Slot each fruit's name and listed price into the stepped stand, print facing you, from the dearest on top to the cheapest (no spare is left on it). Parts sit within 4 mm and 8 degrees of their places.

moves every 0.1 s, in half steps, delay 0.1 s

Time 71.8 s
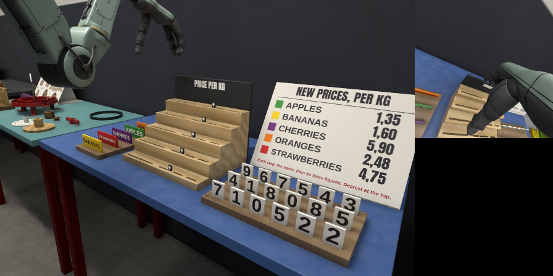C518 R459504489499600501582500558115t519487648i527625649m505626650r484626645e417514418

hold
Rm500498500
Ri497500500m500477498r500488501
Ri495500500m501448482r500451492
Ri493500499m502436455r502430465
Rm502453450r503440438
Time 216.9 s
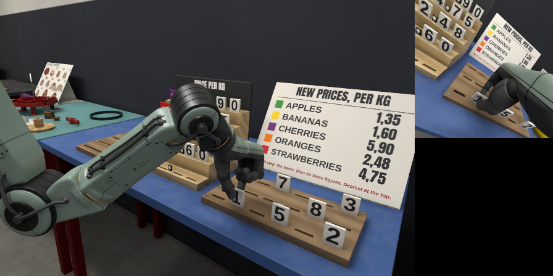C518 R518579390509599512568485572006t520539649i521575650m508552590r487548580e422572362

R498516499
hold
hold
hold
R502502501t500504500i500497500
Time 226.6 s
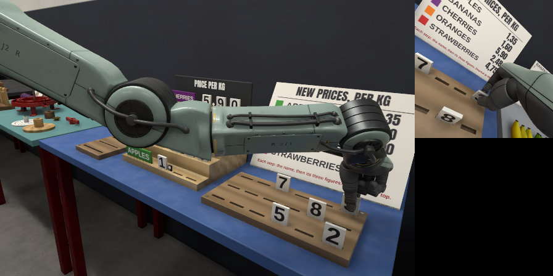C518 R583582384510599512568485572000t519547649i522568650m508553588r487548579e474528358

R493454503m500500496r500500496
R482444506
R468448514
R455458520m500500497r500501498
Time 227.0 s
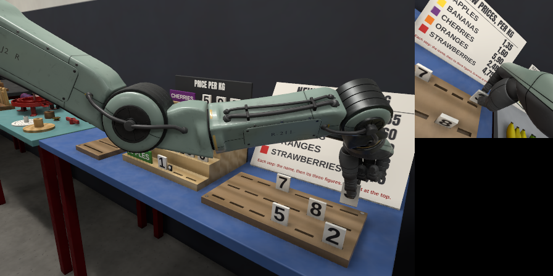C518 R580572385511599511568484571000t519547649i522568650m508553584r487548574e471533359

R447466522
R438472525501500503500
R430476530
R424480533498500503500
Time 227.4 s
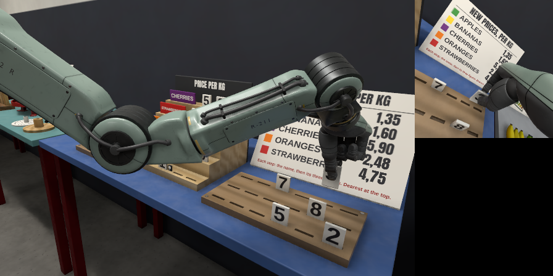C518 R568564390511599511569484571000t519547649i522568650m508553581r487549572e462544362

R419484537
R413488543501500503500
R408494547501500503500
R405500545500500504500
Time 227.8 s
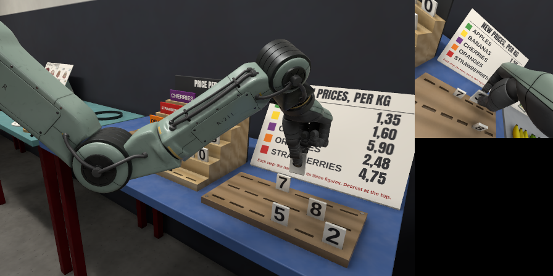C518 R549561398511599511569485571000t519547649i522568651m508553581r487549572e451556366

R404502542
R406504543
R410508544
R410512544498502503500
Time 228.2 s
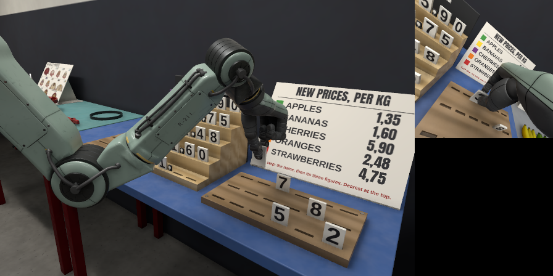C518 R531561406510599510569486570000t519547649i522568651m508553581r487549572e441563369

R408514545
R404514542
R406514539
R407516537501500503500
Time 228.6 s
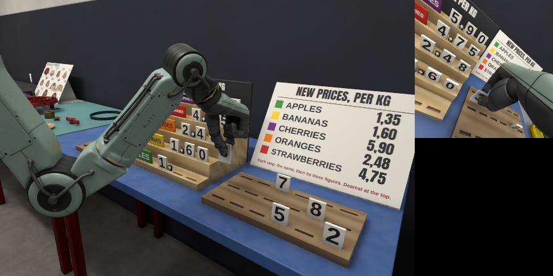C518 R508564417510599509570487570000t519547649i522568651m508553581r487549572e422572373

R408520540
R412524540
R421528538499500502500
R437530530
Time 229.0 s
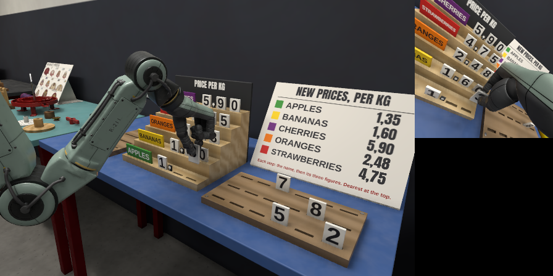C518 R488568425509599509571487569000t519547649i522568651m508553581r487549572e406577373

R461532518501500503500
R482528510
R495520504
R500512500
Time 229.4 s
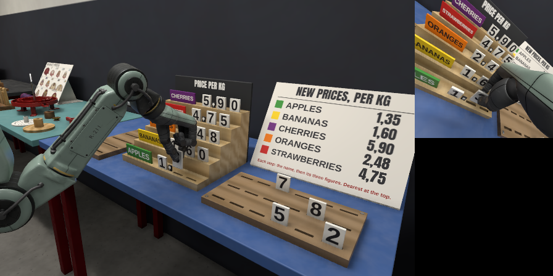C518 R480575429508599509571488569000t519547649i522568651m508553581r487549572e399578371

hold
hold
hold
R503510499503500499500
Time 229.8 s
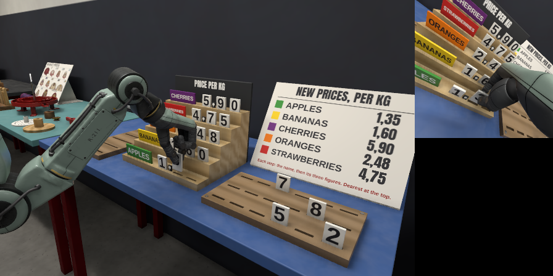C518 R480576429508599509571488569000t519547649i522568651m508553581r487549572e398578370

R501518498505500499500
R499520497504500498500
R501518498
R502516501
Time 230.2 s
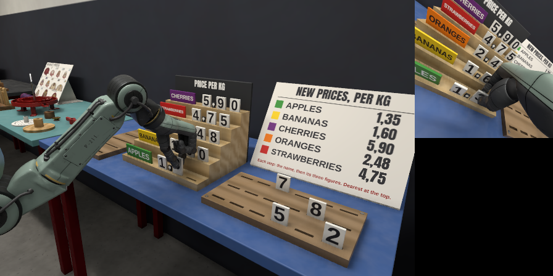C518 R481580429509599511571486569000t519547649i522568651m508553581r487549572e395579368

R500516500
R500512500
R498506499
hold
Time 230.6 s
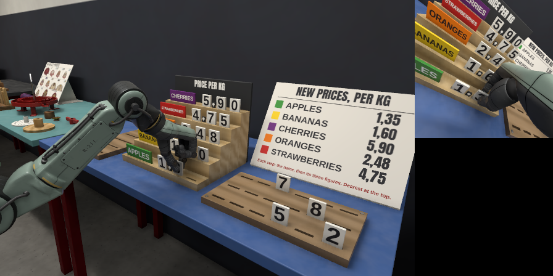C518 R481582429509599512571486569000t519547649i522568651m508553581r487549572e393579368

hold
hold
Rt500502499i500497499
R500504500t500499500i500499500
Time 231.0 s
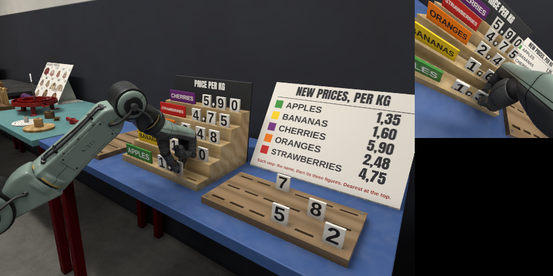C518 R481582429509599512571485569000t519547649i522568651m508553581r487549572e393579368

Ri500501500
R500502500
R498500499t500499500i500501500
R499496497i500502500
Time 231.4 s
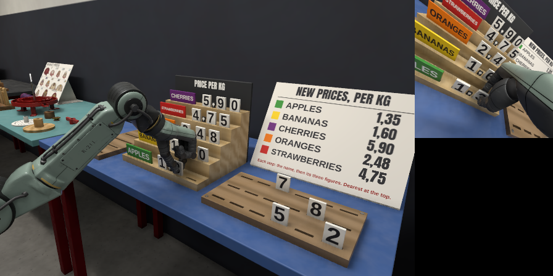C518 R481583429509599511571486569000t519546649i522569651m508553581r487549572e393579368

R499480497t500494500i499505500
R503464495t500493500i499506500m500500503r500499504
R519458481i499503500m500501504r500499505
R537460466500498500500m500501504r500499506
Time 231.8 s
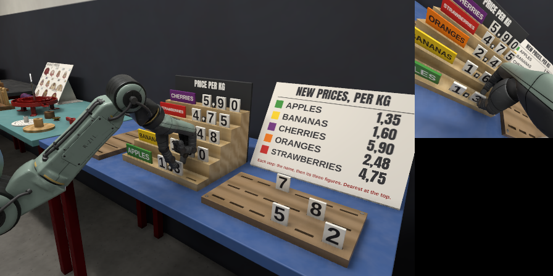C518 R482576426509599512571485569005t519539649i521574651m508553584r487548576e397578369

R556472450m500500503
R572484439m500500503
R579494428r500500501
R580498422498498499500m500500502
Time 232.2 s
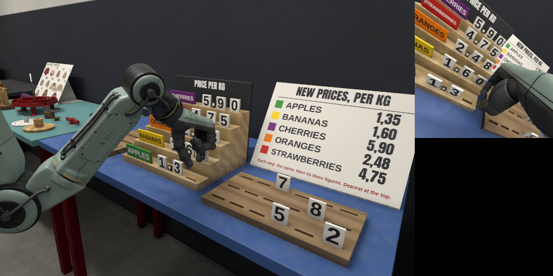C518 R497572413509599512570485570006t519538649i521574651m508553587r487548579e410576369

R577498423m500500502
R574498424
R576498425m500500501
R579498428498500499500
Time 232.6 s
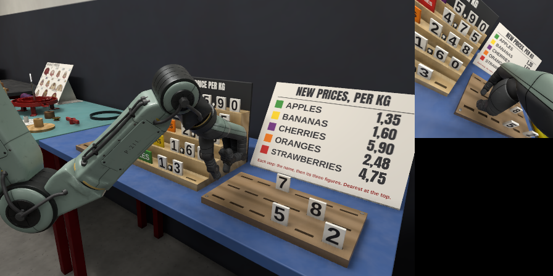C518 R514572396509599512569485570006t519538649i521574651m508553589r487548579e423572364

R579502431499498497500
R576506432
R574512435
R570518442498500499500
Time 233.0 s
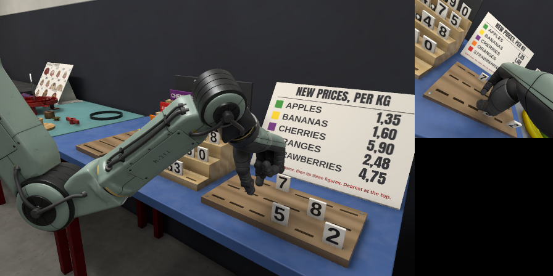C518 R532573381509599512568485571006t519538649i521574651m508553589r487548579e436566358

R553524455
R535530470
R515532486
R504532498
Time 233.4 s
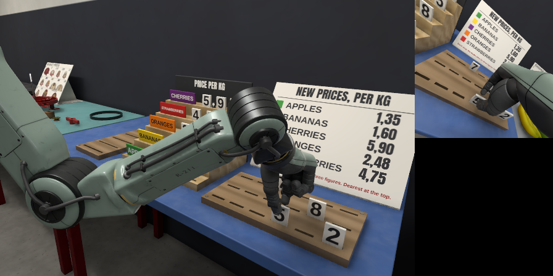C518 R540579373509599512568485572006t519538649i521574651m508553589r487548579e440563355

R498520503
hold
hold
hold
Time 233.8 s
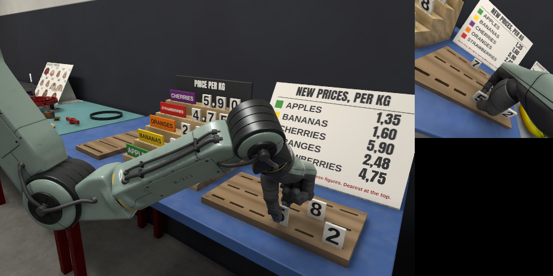C518 R540582374510599511568485571006t519538649i521574651m508553589r487548579e439564355

R500502500t501503500i501495500
R500504500t500505500i501493500
Ri501493500
Rt500504500i501493500
Rt500504500i501494499
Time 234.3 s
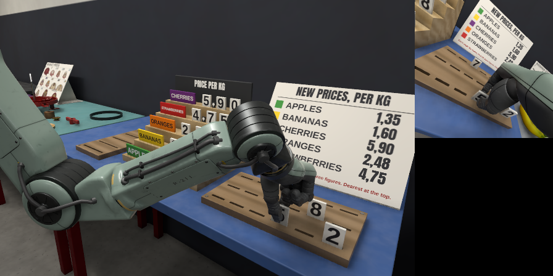C518 R540582373510599511568485571000t519543649i522567651m508553589r487548579e439564355

Rt500504500
Rt500503499i500495498
R500498500t501504498i501494498m500500497r500501497
R501488498m500500496r500500496
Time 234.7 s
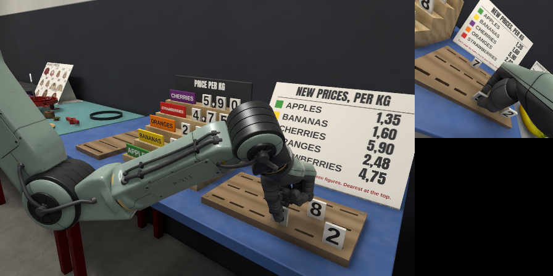C518 R540582373510599511568485571000t519544649i522565651m508553589r487548579e439564355

R503476499
R498454503m500500496r500500497
R487438511
R468434530m500500497r500501497
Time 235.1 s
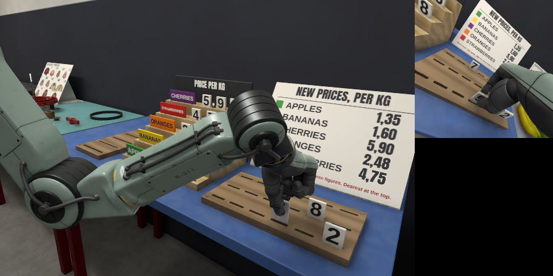C518 R540577374510599511568485571000t520543648i522564650m508553585r487548575e441562355

R451444550
R438460560499500502500
R428476564
R425492567501502503500
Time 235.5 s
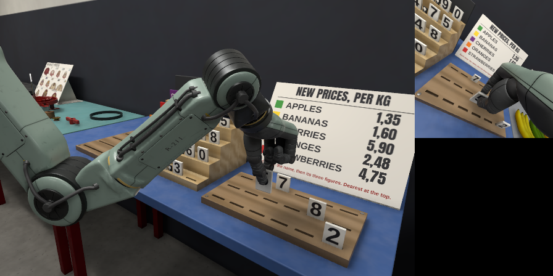C518 R528564385510599511569485571000t520543648i523564650m508553582r487549572e436566360

R426506568500502504500
R427512570
R426516572499500502500
R426518572499502502500
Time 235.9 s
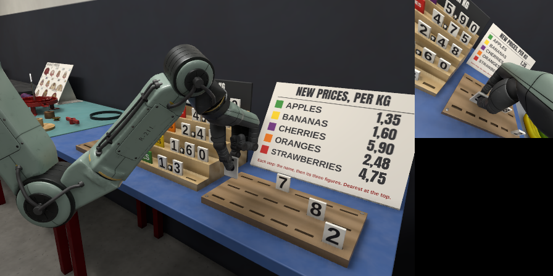C518 R512565400509599510570487570000t520543648i523564650m508553582r487549572e424572367

R429520571
R432526566
R440530557501500503500
R457528544
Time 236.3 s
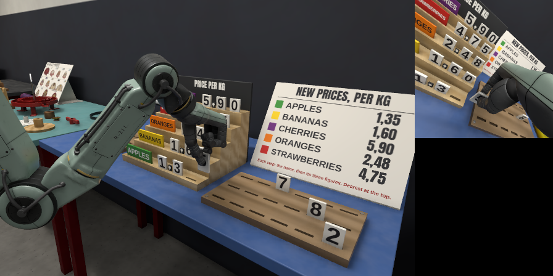C518 R496570415509599509571488570000t520543648i523564650m508553582r487549572e410576371

R473526528499500502500
R487520513
R498514503
R502506501
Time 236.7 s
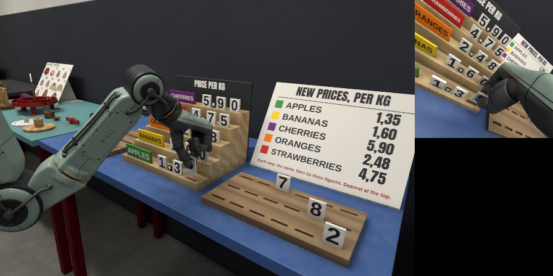C518 R491575421508599508571489569000t520543648i523564650m508553582r487549572e405577371

R500502500
hold
hold
R501508503500502500500
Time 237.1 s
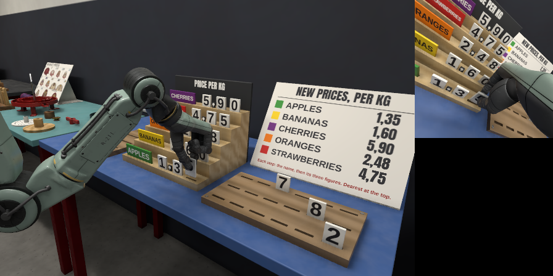C518 R491576421508599508571489570000t520543648i523564650m508553582r487549572e405577371

R501518505498504499500
R500518504
R499516502
R498516499
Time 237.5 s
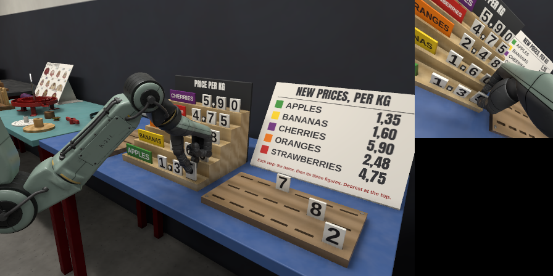C518 R491579421508599507572489568000t520543648i523564650m508553582r487549572e402578370

R499516497
R500512500
R500510500t501505499i500496499m500500499
hold
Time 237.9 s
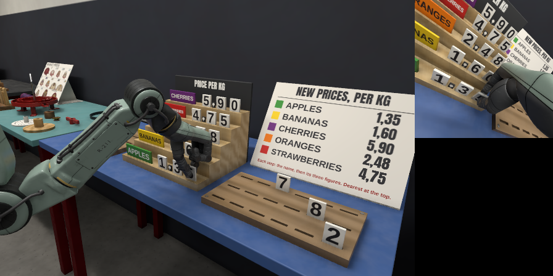C518 R491582421508599508572489568000t520543648i522564651m508553582r487549572e401578369

hold
hold
Rt501503499i501496499
R499504502t500501500i500499500
Rt500499500i500501500
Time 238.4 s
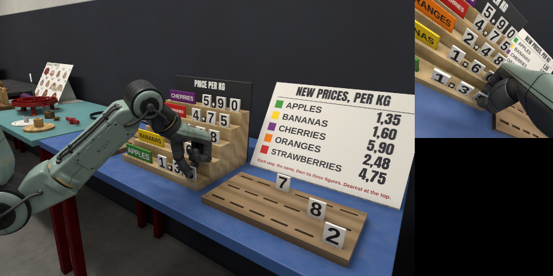C518 R491582421508599508572489568000t520544648i522565651m508553581r487549572e401578369

R498504499
Rt500499500
R501498498t500499500i499504500
R501486498t500497500i499507500
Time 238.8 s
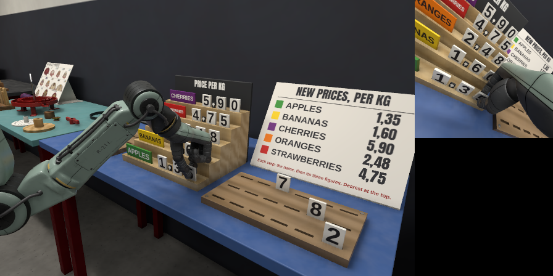C518 R491583421508599508572489568000t519542649i522564651m508553581r487549572e400578369

R501470498t500501500i499503500m500500501
R506450490t501499500i500504499r500500501
R513438478m500500505r500499504
R521436457t500495500i499505499m500500503r500499505
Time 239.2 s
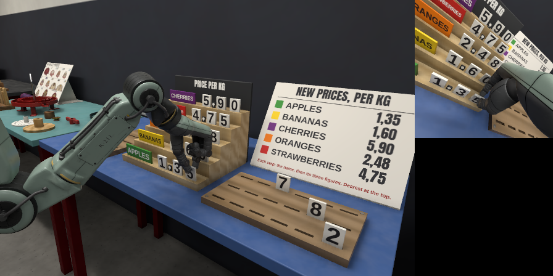C518 R492574420508599508572489568001t520541649i522568650m508553582r487549573e407577371

R528444438t500498500i500502500m500500503r500499505
R534456429t499495500i499505500m500500503
R535466427t500497500i500503500r500500502
R533474434t500494500i499506500m500500503
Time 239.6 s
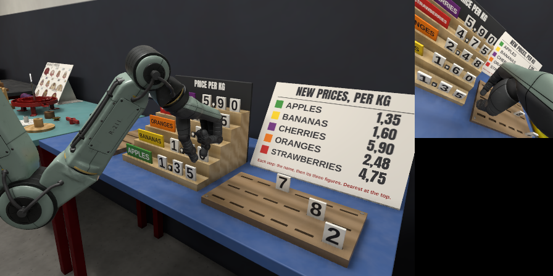C518 R498563406508599508572488568007t519537649i521573650m508553587r487548578e419573368

R531478444t500498500i499502500
R522486460t500495500i499505500r500500501
R513492475t500493500i499506500
R505496489t500490500i499510500
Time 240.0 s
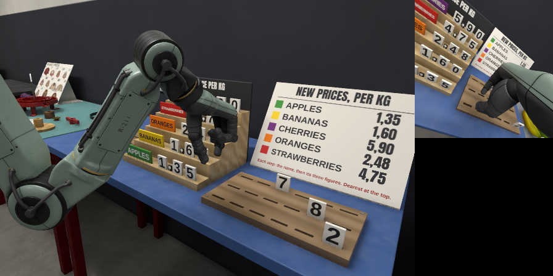C518 R504559395508599508572489568014t519532649i520578650m508553589r487548580e425571365

Rt500489500i499511500
R500500500t500489500i499511500
Rt500489500i499510500
Rt500494500i500507500
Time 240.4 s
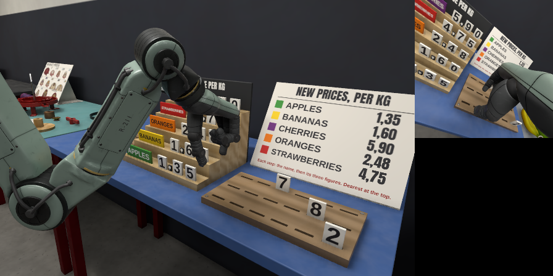C518 R504559394508599508572489568034t519519649i519591650m508553589r487548580e425571365

hold
Rt500501500
hold
hold
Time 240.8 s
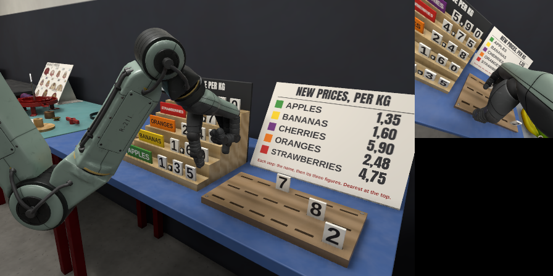C518 R504559394508599508572489568040t519515649i519596650m508553589r487548580e425571365

hold
hold
hold
hold
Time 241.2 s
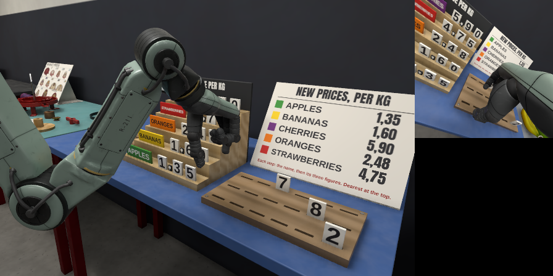C518 R504559394508599508572489568040t519516649i519596650m508553589r487548580e425571365

hold
hold
hold
hold
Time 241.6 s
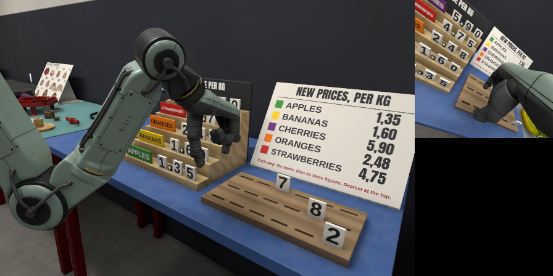C518 R504559394508599508572489568040t519516649i519596650m508553589r487548580e425571365

done
